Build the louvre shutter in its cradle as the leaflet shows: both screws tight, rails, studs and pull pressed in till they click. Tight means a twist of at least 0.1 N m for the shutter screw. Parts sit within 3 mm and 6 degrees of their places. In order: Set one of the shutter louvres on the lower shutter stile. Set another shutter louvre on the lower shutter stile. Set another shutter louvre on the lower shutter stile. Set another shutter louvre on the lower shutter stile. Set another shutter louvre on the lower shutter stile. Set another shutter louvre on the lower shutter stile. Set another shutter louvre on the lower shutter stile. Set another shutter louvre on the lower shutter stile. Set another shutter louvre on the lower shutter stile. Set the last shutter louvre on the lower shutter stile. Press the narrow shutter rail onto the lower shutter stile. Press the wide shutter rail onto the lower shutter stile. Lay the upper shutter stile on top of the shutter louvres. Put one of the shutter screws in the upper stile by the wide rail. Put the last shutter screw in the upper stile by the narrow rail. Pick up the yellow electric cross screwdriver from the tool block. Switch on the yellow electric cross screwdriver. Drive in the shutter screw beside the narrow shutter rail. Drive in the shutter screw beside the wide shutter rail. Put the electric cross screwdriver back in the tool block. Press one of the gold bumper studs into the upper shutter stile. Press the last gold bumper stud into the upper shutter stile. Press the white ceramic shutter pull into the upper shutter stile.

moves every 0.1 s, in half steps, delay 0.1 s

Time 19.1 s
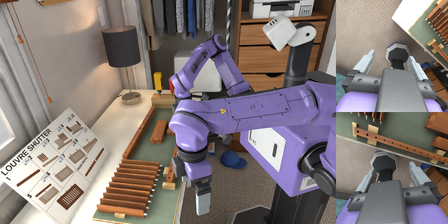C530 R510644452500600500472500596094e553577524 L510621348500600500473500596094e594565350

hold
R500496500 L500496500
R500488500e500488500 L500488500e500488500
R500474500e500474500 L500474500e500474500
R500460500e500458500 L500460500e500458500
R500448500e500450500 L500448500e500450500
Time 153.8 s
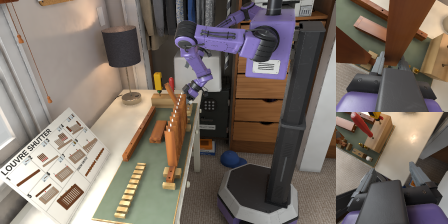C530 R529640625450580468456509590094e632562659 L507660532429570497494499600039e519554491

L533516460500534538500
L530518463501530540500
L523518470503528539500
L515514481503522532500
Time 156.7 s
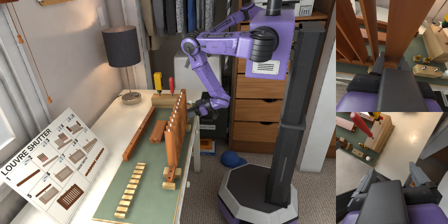C530 R529640625450580468456509590094e632562659 L513669524412543518520500598039e527568514

hold
L500498500
hold
L501500502
L501502502498500501514
L501502502498500501505
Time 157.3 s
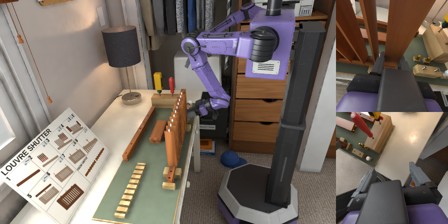C530 R529640625450580468456509590094e632562659 L512669524411543518520500598054e527569514

hold
L500500500
L508496498
L520490494
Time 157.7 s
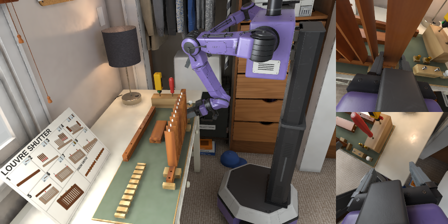C530 R529640625450580468456509590094e632562659 L513669524411543518520501598044e527569514

L535484493
L544478490
L546480493504500495500
L540488499513498486500
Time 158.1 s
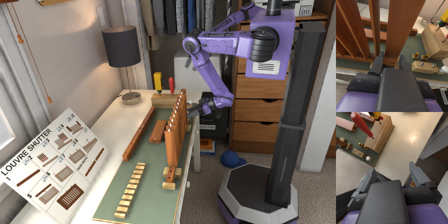C530 R529640625450580468456509590094e632562659 L519666523412543518520500598044e529568517

L534496513521496475500
L528500528525494466500
L526502545527492461528
L522500559526492459500
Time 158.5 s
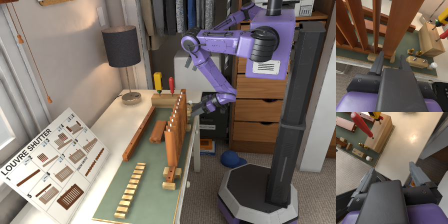C530 R529640625450580468456509590094e632562659 L525666528421557522515483597070e525564510

L513494572526490459500e461484410
L505486581525488457500
L491478586522488457500
L479470588522486457500
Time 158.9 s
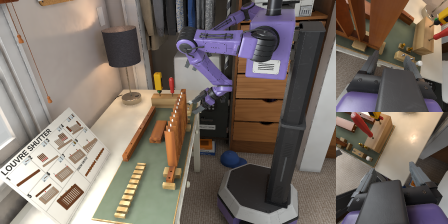C530 R529640625450580468456509590094e632562659 L526663541434571525502468595072e519561495

L465462584519484456500
L455456578518482457500
L443454564515482456500
L434454551515480456500
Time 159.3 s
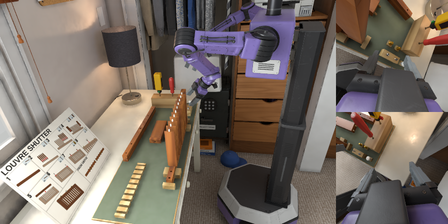C530 R529640625450580468456509590094e632562659 L518657553450583526483461591072e517559482

L427456532515478456500
L422462514513476457500
L419474493511474458500
L418486473510472459500e504516430
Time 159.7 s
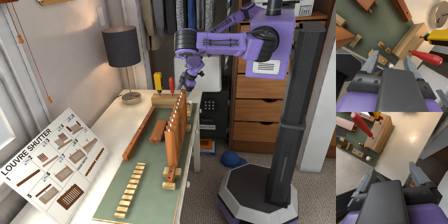C530 R529640625450580468456509590094e632562659 L507651556466590526464461585072e517558470

L418498457509470461500
L421510440507468462500
L426520428505466463500
L432532418505464466500
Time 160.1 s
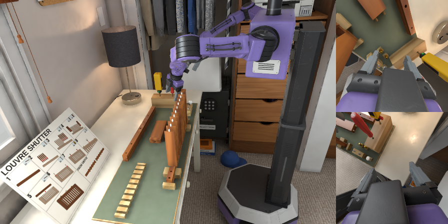C530 R529640625450580468456509590094e632562659 L492653545484595525439470573072e518562460

L438540413505464466500
L445548409504462469500
L449550409505460470500
L458552413504460473500
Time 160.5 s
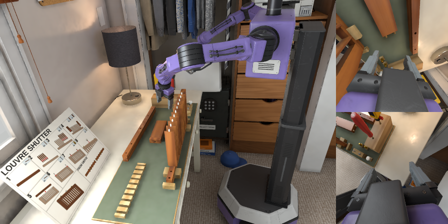C530 R529640625450580468456509590094e632562659 L484659533494597526422480559072e520567452

L465550421504458473500
L472548431503458476500
L478542441504456478500
L485534454505456479500
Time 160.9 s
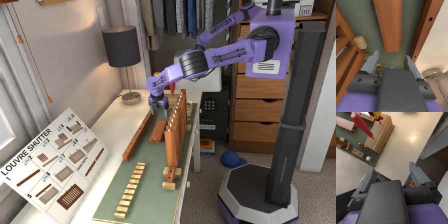C530 R529640625450580468456509590094e632562659 L479668519503596528407493535072e521572447

L489524467504460482500
L496516480504466486500
L497508490502476492500
L500504496
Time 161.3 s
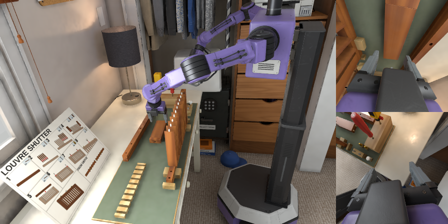C530 R529640625450580468456509590094e632562659 L478671516505595531401499517072e522575445

hold
hold
hold
L501518506499502498505
L501534515499504498500
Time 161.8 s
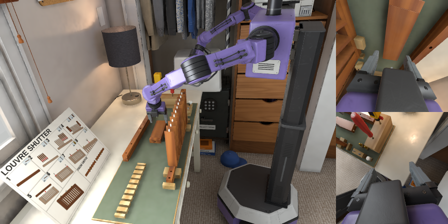C530 R529640625450580468456509590094e632562659 L477671516505595531401500516078e522575446

L501550520499504498496
L502552521
L500550518
L503544514
